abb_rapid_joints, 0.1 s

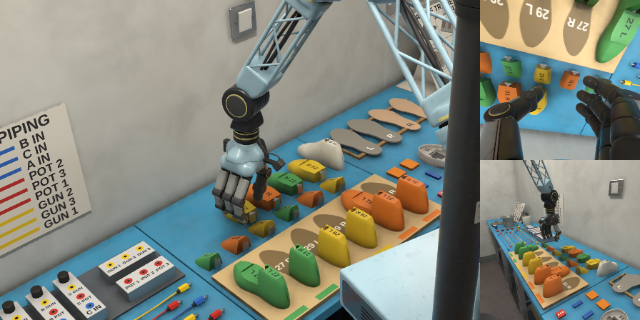R joints 3 41 22 110 -22 30 -82, 672 173 119, 3 7 -100, -43 90 5, 62, tips 0 -43 176, 30 50 178, 0 43 179, -30 45 178. Torso joints 529. Camera -557 700 1067, 78 -33 -53, -44 -89 -9
MoveAbsJ [3.0,41.4,22.1,110.0,-22.4,29.8,-82.2], vmax, fine, tool0;
g_MoveTo 62.3;
Set_thumb [0.0,-43.0,175.9];
Set_index [30.3,50.3,178.1];
Set_middle [0.0,42.6,178.5];
Set_ring [-30.3,44.5,178.3];
Set_torso [529.5];

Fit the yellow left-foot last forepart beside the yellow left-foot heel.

MoveAbsJ [4.4,45.2,22.3,102.9,-22.4,34.4,-84.7], vmax, fine, tool0;
g_MoveTo 62.4;
Set_thumb [0.0,-42.5,175.8];
Set_index [30.3,50.4,178.0];
Set_middle [0.0,43.1,178.5];
Set_ring [-30.3,45.4,178.7];
